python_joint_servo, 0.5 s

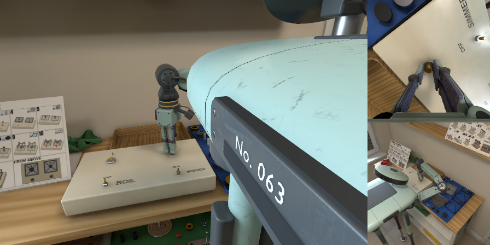R joints 32 105 -66 119 -65 102 -148, 547 193 94, 0 0 -100, -87 49 0, 22. Torso joints 581. Base. Camera -74 233 443, 91 -13 -39, -15 -99 -4
arm.servo_j([0.563, 1.831, -1.150, 2.082, -1.127, 1.789, -2.575])
arm.gripper.move(0.022)
torso.move(0.581)
base.move(0.000, 0.000, 0.000)

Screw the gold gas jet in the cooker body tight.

arm.servo_j([0.549, 1.802, -1.135, 2.081, -1.142, 1.817, -2.762])
arm.gripper.move(0.011)
torso.move(0.580)
